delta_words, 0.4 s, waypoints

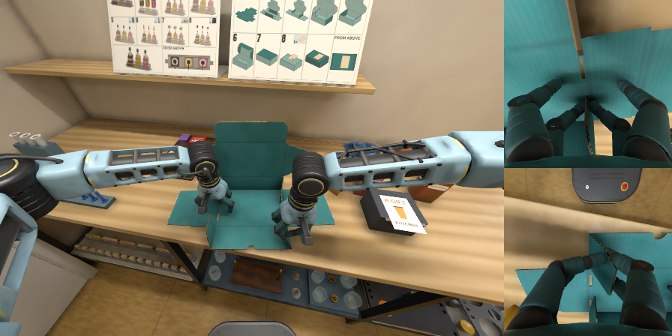R 112 451 229, 1 100 0, -100 1 -1, 0, tips 19 15 114, 19 24 131, -19 29 131, -19 -28 131. L -115 478 335, 2 99 12, -99 0 14, 77, tips 19 49 131, 19 -44 131, -19 -7 130, -19 7 130. Base. Head 0 43. Camera 497, 0 68 73, 100 0 0

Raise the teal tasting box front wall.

R left 2 up 21 away 35 tipaway 0t500482515i500471488m500498499r500500500 L left 1 down 14 tipaway 0 open 1t500500501i500499501m500508497r500491496 B500500500
